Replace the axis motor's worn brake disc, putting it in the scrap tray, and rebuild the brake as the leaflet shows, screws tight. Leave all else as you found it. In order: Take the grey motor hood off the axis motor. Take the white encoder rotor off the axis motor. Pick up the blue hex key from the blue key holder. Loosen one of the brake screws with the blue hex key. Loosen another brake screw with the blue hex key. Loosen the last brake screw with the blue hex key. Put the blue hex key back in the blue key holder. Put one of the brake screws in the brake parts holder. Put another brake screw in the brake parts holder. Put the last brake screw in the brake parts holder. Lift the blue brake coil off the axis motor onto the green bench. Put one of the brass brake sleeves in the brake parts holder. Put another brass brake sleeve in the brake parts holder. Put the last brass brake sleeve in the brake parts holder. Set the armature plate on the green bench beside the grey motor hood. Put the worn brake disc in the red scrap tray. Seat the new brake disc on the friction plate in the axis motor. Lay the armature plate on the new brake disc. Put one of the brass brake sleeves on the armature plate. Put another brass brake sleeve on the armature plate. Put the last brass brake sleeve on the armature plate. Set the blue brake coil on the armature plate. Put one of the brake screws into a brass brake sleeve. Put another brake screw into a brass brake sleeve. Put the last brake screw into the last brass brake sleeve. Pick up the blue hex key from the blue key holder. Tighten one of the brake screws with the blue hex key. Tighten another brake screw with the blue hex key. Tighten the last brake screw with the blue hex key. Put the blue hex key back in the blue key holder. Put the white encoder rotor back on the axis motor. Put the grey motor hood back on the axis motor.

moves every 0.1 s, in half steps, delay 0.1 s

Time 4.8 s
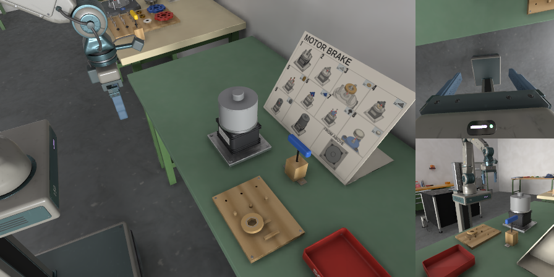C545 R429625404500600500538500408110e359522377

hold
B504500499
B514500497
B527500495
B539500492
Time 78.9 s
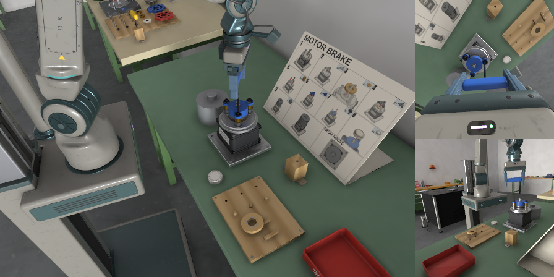C545 R508625416500600500464500407084e435526393

R500500498500614502500
R500498500500614502500
R500500500500614500500e498500502
R500500500498614500500
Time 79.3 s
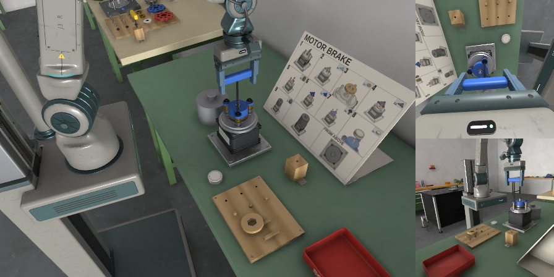C545 R508625416499600500406499466084e434526395

R500500498500616500500
R500502500500608500500
R498510500500566500500
R498514500500522500500
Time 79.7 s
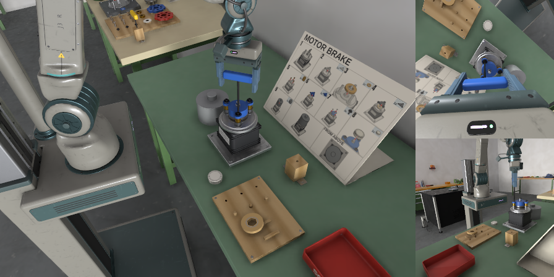C545 R508625416500600500412500548084e434526396

R500510500500504500500
hold
hold
R500502500500450500500
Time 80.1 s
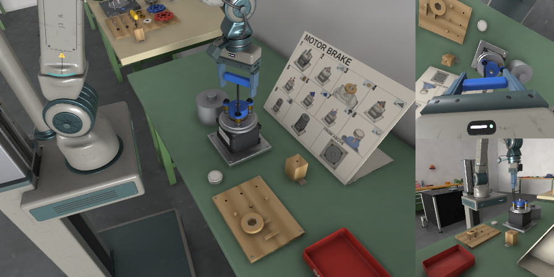C545 R508627416500600500418500557084e434526396

R500502500500400500500
R500502500502382500500
R500502502502380500500
R500502502500380500500
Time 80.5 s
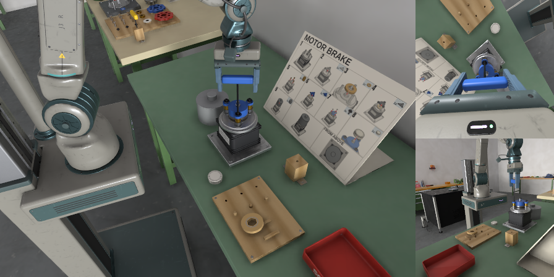C545 R508627416500600500400500502084e435526395

R500502502500380500500
R500502502502380500500
R498502500502380500500
R498502500502380500500e505502482
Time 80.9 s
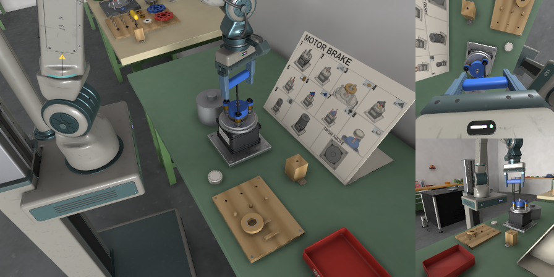C545 R508627416500600499436500423084e435526394

R498502502502380500500
R498502500502380502500
R498502502500380500500
R498502500500382500500
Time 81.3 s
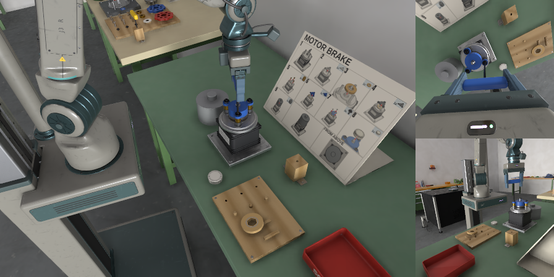C545 R508627416501600500521500402084e436526390

R498502500500382500500
R498500500500380502500
R498500500500380500500
R498500498500382500500
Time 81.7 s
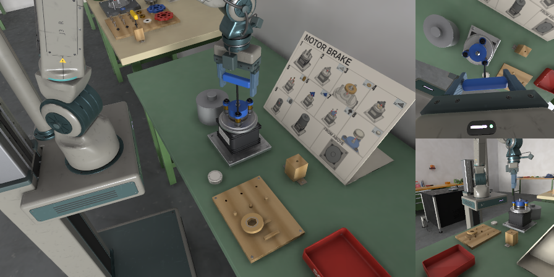C545 R508627416501600500589499455084e436526388

R498500498500382500500e510504477
R500500498500380500500
R500500498500380500500
R500500500500382500500
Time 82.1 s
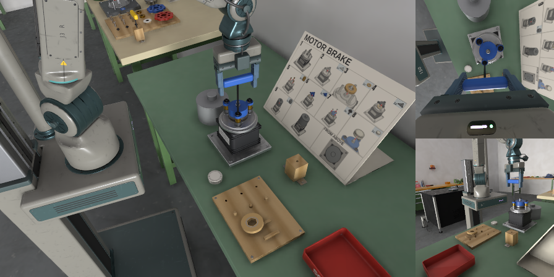C545 R508627416500600500591500542084e438527384

R500500500500382498500
R500500500500380498500
R500498500502392498500
R500490500502454500500
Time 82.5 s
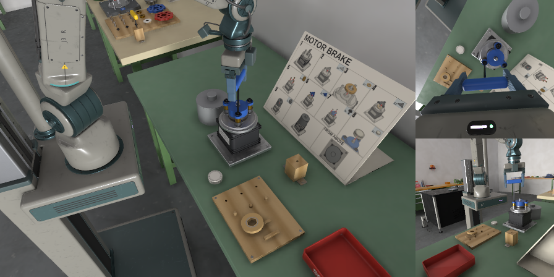C545 R508627416500600500524500597084e439528379

R500482500500522500500
R500486500498574500500
R500496500500602502500
R502500500500612502500
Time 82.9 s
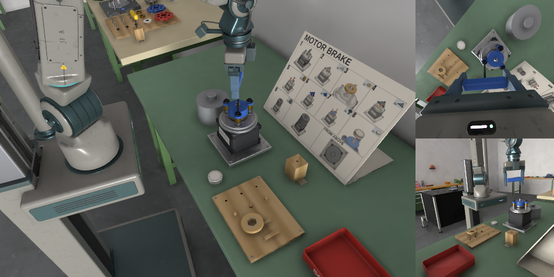C545 R508625416500600500527500596084e438528380

R500500500500614502500
R498500500498614502500
R498500500498614502500
R500500500500614500500e497498510
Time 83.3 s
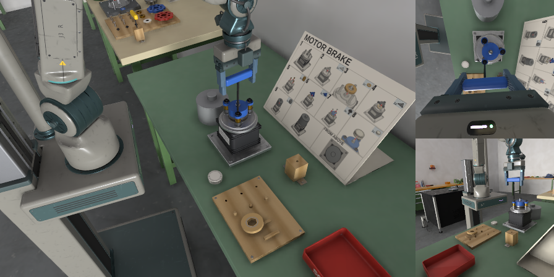C545 R508624416500600500590500543084e436527385

R500500500500614500500
R500500500500614502500
R500500502500614502500
R500500500500614502500
